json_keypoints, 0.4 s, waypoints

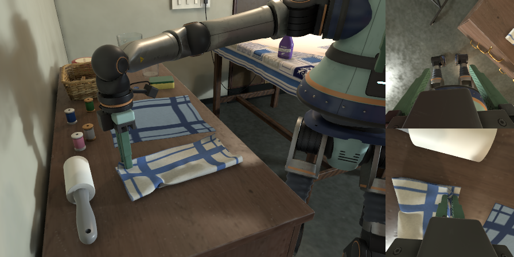R 496 -520 22, 0 1 -100, -54 -84 -1, 8. L 344 -18 257, 0 0 -100, 0 -100 0, 80. Camera 900 -176 398, -80 -35 -50, -40 92 -1
{"right": {"points": [495.3, -521.2, 142.0, 503.2, -508.0, 22.2, 488.0, -531.3, 21.8]}, "left": {"points": [344.2, -18.3, 377.0, 344.4, -68.4, 257.0, 344.2, 31.6, 256.9]}}

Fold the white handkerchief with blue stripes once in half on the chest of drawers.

{"right": {"points": [494.2, -521.4, 137.8, 499.9, -511.2, 17.9, 488.9, -528.5, 17.7]}, "left": {"points": [344.1, -18.4, 376.9, 344.3, -68.5, 257.0, 344.1, 31.5, 256.9]}}
